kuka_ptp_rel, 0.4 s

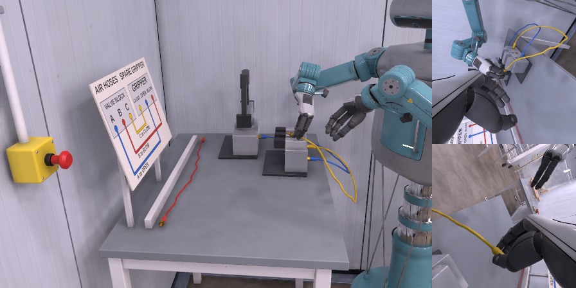R joints 69 37 -55 118 61 -76 -9, 483 -88 1053, 34 -11 -93, 30 95 0, 10, tips 15 34 125, 20 58 126, 4 59 125. L joints 66 46 -37 113 91 -75 -63, 495 147 1133, 59 -17 -79, 27 96 0, 26, tips 15 -26 124, 21 -68 125, 4 -67 125. Torso joints 333. Base. Camera 1096 1048 1520, -26 -90 -36, -95 29 -5

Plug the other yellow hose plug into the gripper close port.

R: PTP_REL {A1 0.07, A2 -0.22, A3 -0.09, A4 -0.24, A5 -0.06, A6 -0.04, A7 -0.03}
R: GRIP(0.0)
L: PTP_REL {A1 -0.03, A2 0.10, A3 0.04, A4 -0.20, A5 0.06, A6 -0.05, A7 -0.36}
L: GRIP(26.3)
SET_base({forward 17.5, left 38.5, turn_left -2.86})
